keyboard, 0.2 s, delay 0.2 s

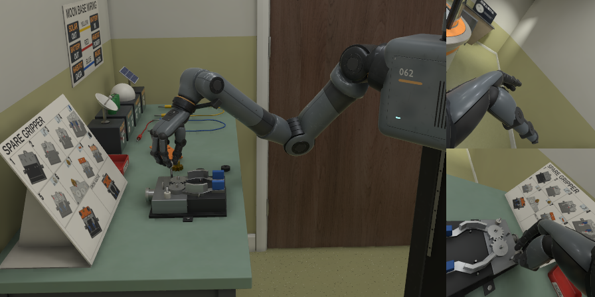R -147 479 1226, -1 100 -2, -76 -2 -65, 6, tips 17 35 123, 24 57 125, 6 59 124, -13 42 57. L 413 275 680, -98 21 5, 5 -3 100, 96, tips 17 13 122, 29 -106 123, 6 -107 125, -18 -107 121. Camera 1396, -1 34 94, 100 2 0

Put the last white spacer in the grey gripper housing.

R> d1 f2 x6
